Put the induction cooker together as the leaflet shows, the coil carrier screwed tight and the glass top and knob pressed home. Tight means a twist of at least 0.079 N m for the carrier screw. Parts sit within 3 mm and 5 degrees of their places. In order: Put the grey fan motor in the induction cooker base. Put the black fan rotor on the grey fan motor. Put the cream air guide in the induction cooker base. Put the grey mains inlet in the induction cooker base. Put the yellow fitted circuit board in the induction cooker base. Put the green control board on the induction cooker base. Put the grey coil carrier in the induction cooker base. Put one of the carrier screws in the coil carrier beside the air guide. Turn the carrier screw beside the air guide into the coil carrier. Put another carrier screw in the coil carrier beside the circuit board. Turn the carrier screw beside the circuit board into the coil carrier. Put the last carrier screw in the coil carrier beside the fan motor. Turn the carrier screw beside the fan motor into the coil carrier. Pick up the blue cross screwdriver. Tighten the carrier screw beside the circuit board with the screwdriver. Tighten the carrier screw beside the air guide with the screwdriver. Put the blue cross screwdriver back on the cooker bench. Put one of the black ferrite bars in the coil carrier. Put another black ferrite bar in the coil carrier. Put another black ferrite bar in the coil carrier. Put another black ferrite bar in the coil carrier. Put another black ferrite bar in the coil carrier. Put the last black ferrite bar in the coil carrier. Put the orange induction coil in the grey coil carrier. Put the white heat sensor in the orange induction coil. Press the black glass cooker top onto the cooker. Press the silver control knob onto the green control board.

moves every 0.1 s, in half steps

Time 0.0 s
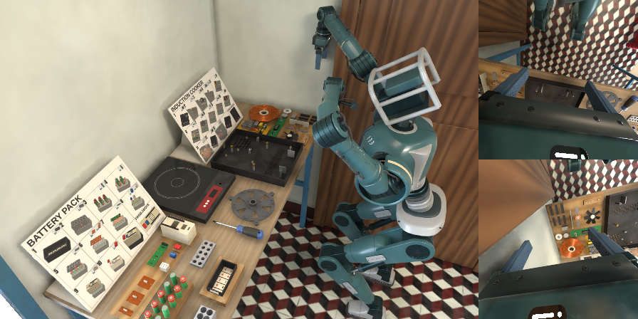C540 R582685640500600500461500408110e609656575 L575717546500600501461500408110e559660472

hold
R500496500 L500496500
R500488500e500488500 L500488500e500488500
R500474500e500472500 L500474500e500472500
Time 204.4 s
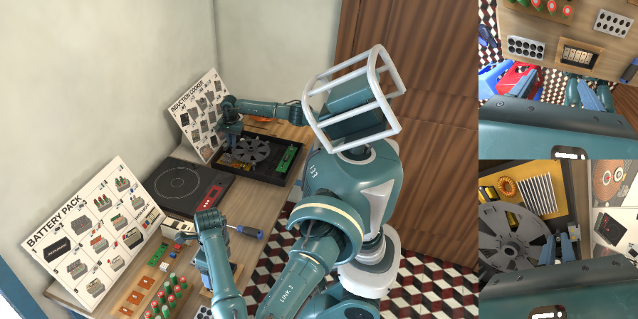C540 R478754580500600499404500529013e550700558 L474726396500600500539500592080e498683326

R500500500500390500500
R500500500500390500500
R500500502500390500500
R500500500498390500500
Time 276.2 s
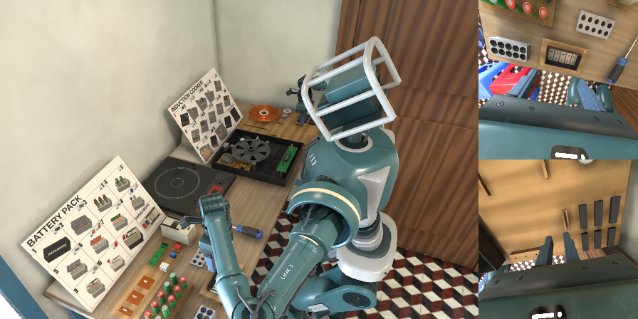C540 R564755627500600499539500592021e620680581 L475726411500600500539500592080e500683341

B510471501
B509475500
B506481500
B504488500
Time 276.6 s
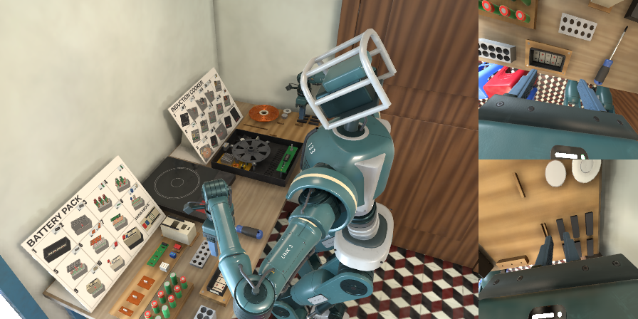C540 R565756639500600499538501592021e621680593 L476726423500600500538500592080e501683353

B502495500
hold
hold
hold
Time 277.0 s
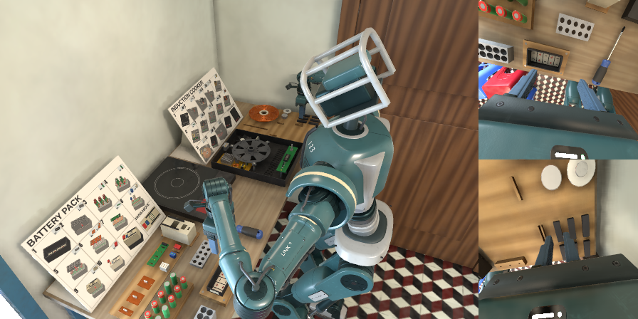C540 R565755640500600499538501592021e621680594 L476726423500600500538500592080e501683354

hold
hold
hold
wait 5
R500512500
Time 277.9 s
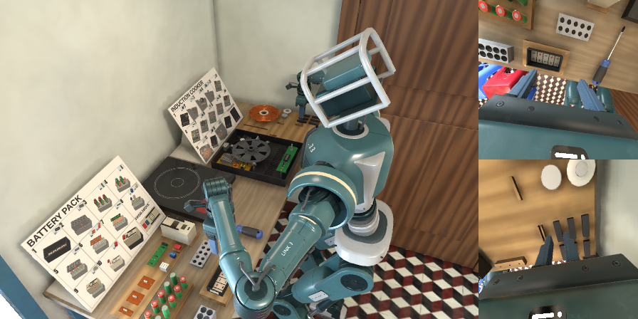C540 R565756640500600499539500592021e621680594 L477726424500600500538500592080e501683354

R502524500
R502532500
R500532500500502502500
R500528500
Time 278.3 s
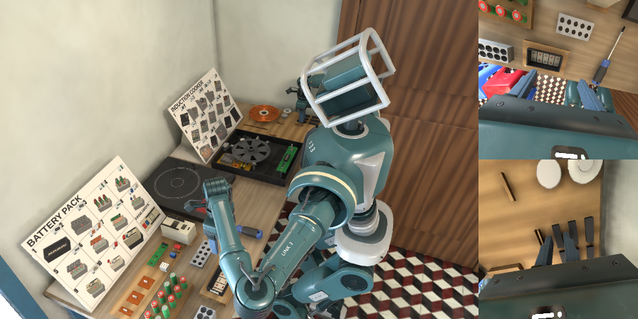C540 R565763640500600499539501592021e619680595 L477726424500600500538500592080e501683354

R500520502
R500510500
hold
R500502500
R500502500500500500479
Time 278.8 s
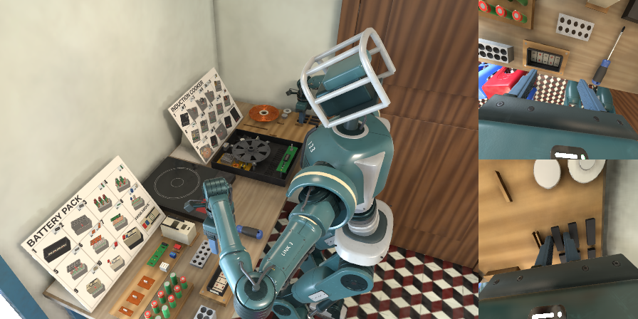C540 R565764640500600499539501592021e619681595 L477726424500600500538500592080e501683354

hold
hold
hold
hold
hold
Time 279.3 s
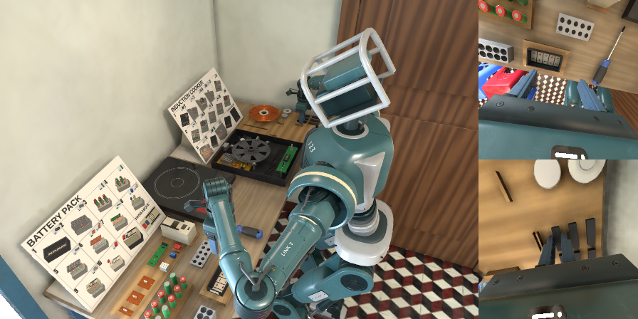C540 R565764640500600500539500592013e619681595 L477726424500600500538500592080e501683354

R500484500
R500464500
R500444500
R498434498500498500500
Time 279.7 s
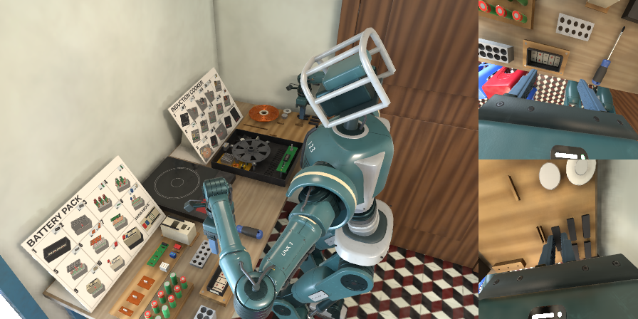C540 R565755640500600500539500592013e621680594 L477726424500600500538500592080e501683354

R488434490500492500500
R476442478498482500500
R455464457498466500500
R436486441498452502500
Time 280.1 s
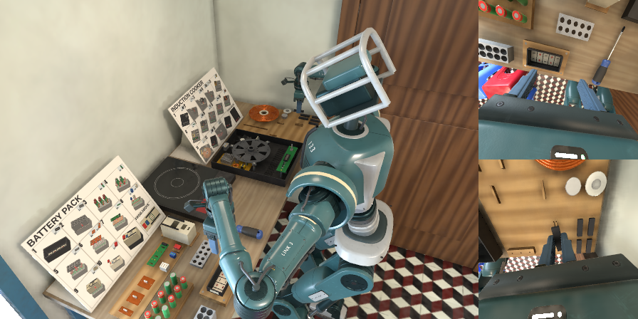C540 R558745633499600499520501598013e622679593 L477726424500600500538500592080e501683354

R424498431496444503500
R419500426494440503500
R417500424494440503500
R417500424494440503500
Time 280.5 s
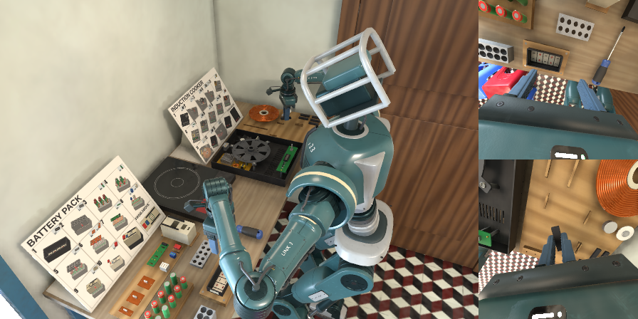C540 R541745617498600495476504597013e614680596 L477726424500600500538500592080e501683354

R417500424494440503500
R419500424494440503500e434494514 Le500500498
R419500424494440503500
R417498426496438501500
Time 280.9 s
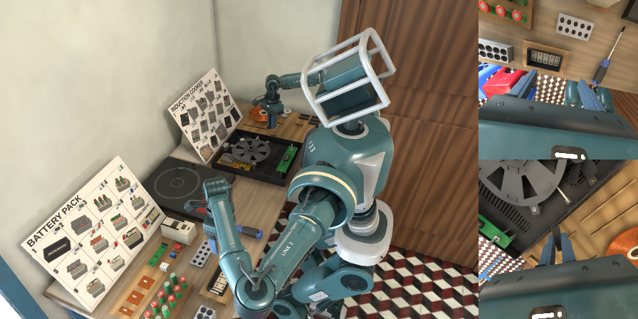C540 R523745600500600491435507575013e600679600 L477726424500600500538500592080e501683354

R421500425496440499500
R423502427494442501500
R438514438494452501500
R454528452496464501500
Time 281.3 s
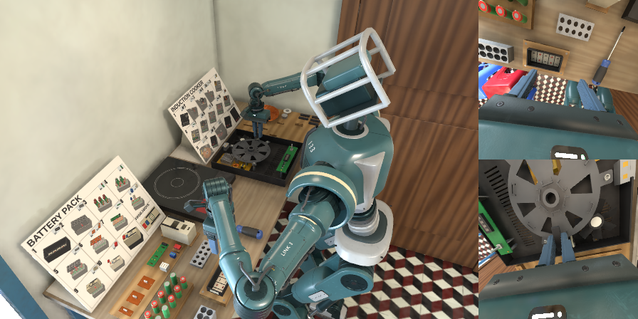C540 R508747585505599488410510543013e581680599 L476726424500600500538500592080e501683354

R474532472498480500500
R489530486500492500500e483502497
R497518496
hold
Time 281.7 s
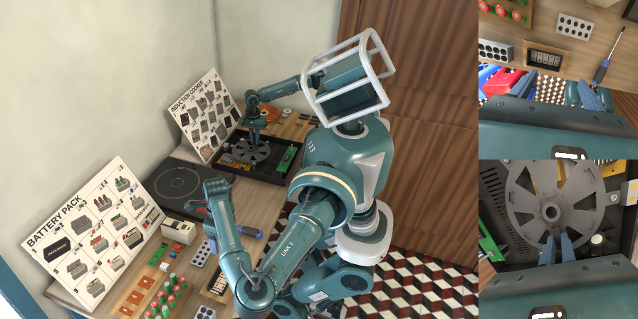C540 R505752582505599488408509537013e576681598 L477726424500600500538500592080e501683354

hold
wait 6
R502502498
R502504498
R502504500
